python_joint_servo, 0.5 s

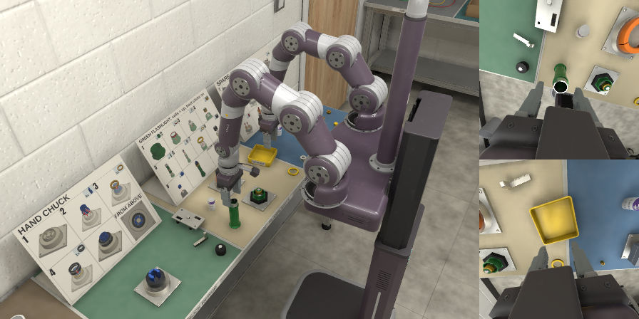R joints 5 38 34 92 1 17 -6, 427 -217 102, -1 1 -100, 0 -100 -1, 48. L joints -3 32 23 113 1 13 2, 387 172 152, -1 0 -100, 0 -100 0, 60. Torso joints 815. Base. Camera -197 1077 1221, 39 -66 -64, -88 -48 -5
right.servo_j([0.080, 0.671, 0.588, 1.601, 0.020, 0.294, -0.098])
right.gripper.move(0.048)
left.servo_j([-0.050, 0.560, 0.401, 1.964, 0.010, 0.220, 0.040])
left.gripper.move(0.060)
torso.move(0.815)
base.move(0.000, 0.000, 0.000)

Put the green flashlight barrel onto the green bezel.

right.servo_j([0.350, 0.802, 0.480, 1.407, -0.005, 0.461, -0.344])
left.servo_j([-0.050, 0.560, 0.401, 1.964, 0.007, 0.221, 0.043])
